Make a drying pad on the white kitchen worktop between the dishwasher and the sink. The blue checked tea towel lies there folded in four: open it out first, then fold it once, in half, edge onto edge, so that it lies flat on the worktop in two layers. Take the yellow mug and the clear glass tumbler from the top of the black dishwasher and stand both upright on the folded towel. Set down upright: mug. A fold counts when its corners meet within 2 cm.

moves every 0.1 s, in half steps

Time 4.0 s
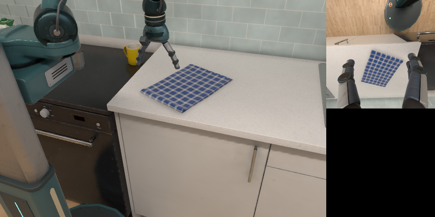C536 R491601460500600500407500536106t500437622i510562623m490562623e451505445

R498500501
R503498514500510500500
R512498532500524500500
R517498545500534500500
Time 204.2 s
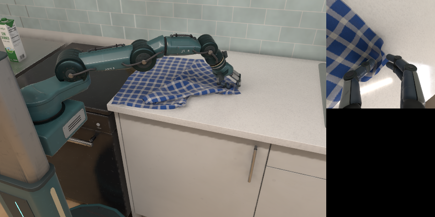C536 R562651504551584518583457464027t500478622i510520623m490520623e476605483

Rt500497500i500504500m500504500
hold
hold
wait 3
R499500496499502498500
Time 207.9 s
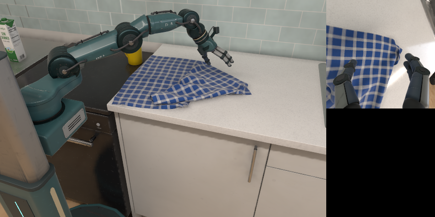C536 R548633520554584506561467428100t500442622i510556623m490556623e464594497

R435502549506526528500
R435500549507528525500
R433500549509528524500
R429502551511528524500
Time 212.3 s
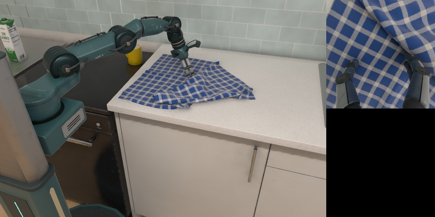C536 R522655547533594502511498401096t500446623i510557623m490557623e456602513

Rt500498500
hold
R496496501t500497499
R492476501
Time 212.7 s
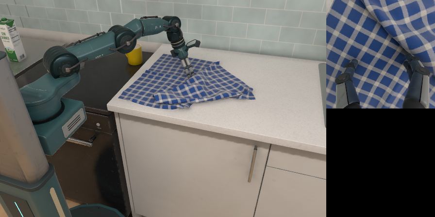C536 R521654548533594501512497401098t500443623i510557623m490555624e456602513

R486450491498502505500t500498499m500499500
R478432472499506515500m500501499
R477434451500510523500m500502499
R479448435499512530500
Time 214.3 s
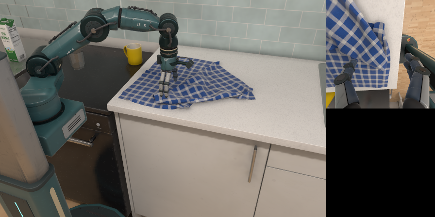C536 R499637482500600499461499408100t500442622i510557623m490556623e443577482

R490518468
R496510484
R500502496
hold
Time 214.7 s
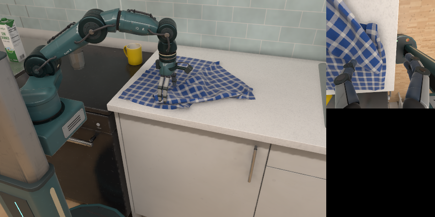C536 R499639479500600499461499408100t500442622i510557623m490556623e442577481

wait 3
R501500497
hold
R501500497
hold
hold
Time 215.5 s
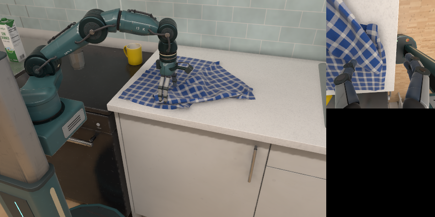C536 R499640479500600498461498408100t500442622i510557623m490556623e442577481

R494500502500492500500t500506500i500494500m500494500
R489502504500486500500t500513500i500487500m500487500
R485502506500484500500i500488500m500488500
R486500508500484500500t500508500i500488500m500488500
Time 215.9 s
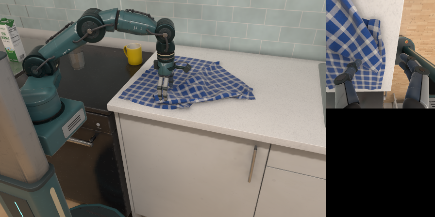C536 R497640481500600498470498405077t500454622i510545623m490545623e440577481

R488500507500482500500t500505500i500488500m500488500
R488502507500482500500t500504500i500488500m500488500
R487502505500484500500t500506500i500488500m500488500
R488500507500484500500t500508500i500490500m500490500
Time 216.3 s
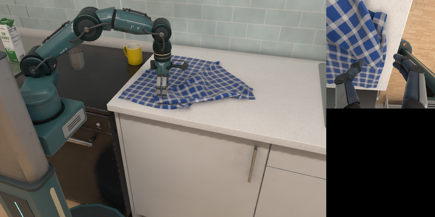C536 R494640482500600498483498402057t500459622i510531623m490531623e438576482

R488500507500482500500t500509500i500495500m500495500
R486502508500482500500t500509500i500496500m500496500
R487502505500484500500t500510500
R490500506501484502500t500506499i500494499m500494499
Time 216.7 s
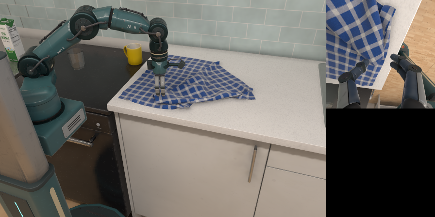C536 R491641484500600498495498400041t500470622i510526623m490526623e435575483

R493500503t500502500i500499500m500499500
R497500499500496500500t500506499i500496499m500496499
Rt500502500i500502500m500502500
R499500498t500501500
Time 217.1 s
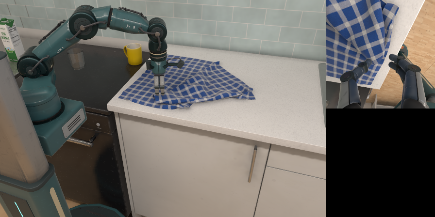C536 R491641485500600498499498400036t500474622i510525623m490524623e434574483

Ri500502501
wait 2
R502518499
R504536499
R504542499
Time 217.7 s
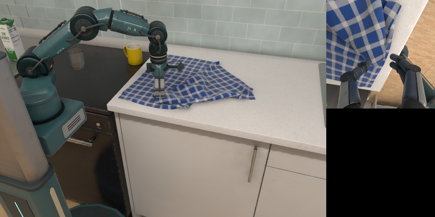C536 R491643485500600498499498400037t500474622i510526623m490526623e435576483

R502540499502502499500
R502534499
R501526497
R501514497
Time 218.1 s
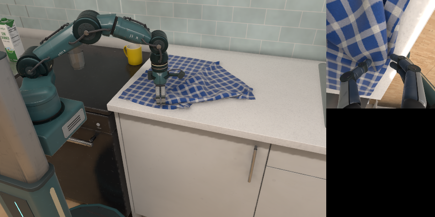C536 R491652485500600499498499400037t500474622i510526623m490526623e436579483

R501506497
hold
Rt500498501
hold
Rt500498501
hold
Rt500498501
hold
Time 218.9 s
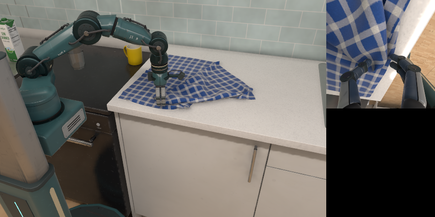C536 R491652485501600499498499400037t500474622i510526623m490526623e436579483

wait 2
Rt500505500i500495500m500496501
hold
Rt500505500i500494500m500496501
Rt500505500i500494500m500495500
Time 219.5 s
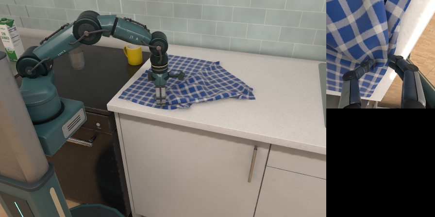C536 R491653485501600499498499400027t500479622i510520623m490522624e436579483

Rt500505500i500494500m500494500
Rt500505500i500494500m500494500
Rt500505500i500494500m500494500
Rt500505500i500494500m500494500
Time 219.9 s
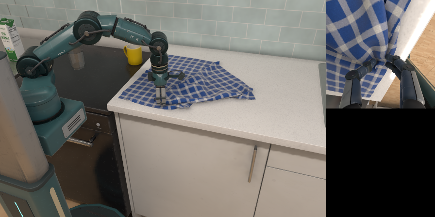C536 R491653485500600499498499400016t500484622i510515624m490515624e437579483

Rt500505500i500493500m500494500
Rt500506500i500493500m500494500
Rt500506499i500493499m500494499
Rt500506499i500492499m500493499
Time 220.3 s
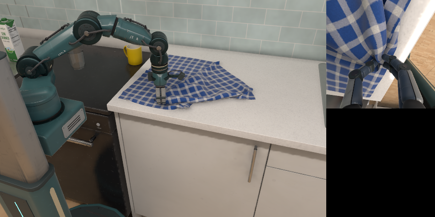C536 R491653485500600499498499400005t500489622i510508624m490509624e437579483

Rt500506499i500493499m500494499
Rt500505500i500494500m500494500
Rt500505500i500494500m500494500
Rt500501499i500494499m500493499
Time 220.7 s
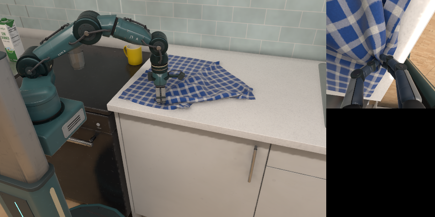C536 R491652485500600499498499400000t500491624i510503625m490506625e436579483

Rt500504498i500496498m500495498
Rt500515493i500488494m500488494
Rt500525486i500481489m500481489
Rt500531479i500475484m500476485
hold
Rt500530480m500477486
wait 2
R506472498500496500500e500498500
R513444495501494502500
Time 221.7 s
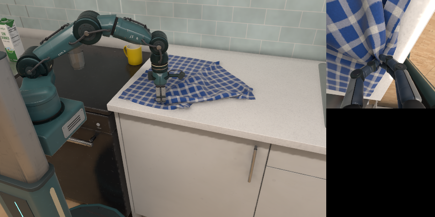C536 R492650485500600499499499400000t500492623i510503624m490503623e436579483

R527424492503488501500
R540418487503480501500
R551420482500474500500
R557424480500472500500
